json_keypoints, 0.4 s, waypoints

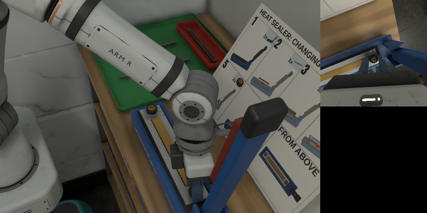R 398 -359 90, -1 -13 -99, -37 -92 13, 27. Base. Camera 157 -687 717, 32 63 -70, 89 -46 -1
{"arm": {"points": [399.4, -342.9, 209.2, 406.8, -337.1, 87.2, 389.3, -380.7, 93.3]}, "base": [0.0, 0.0, 0.000]}

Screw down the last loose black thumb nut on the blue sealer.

{"arm": {"points": [400.3, -341.8, 208.8, 411.1, -331.2, 85.9, 385.3, -386.2, 94.2]}, "base": [0.1, 0.0, 0.000]}
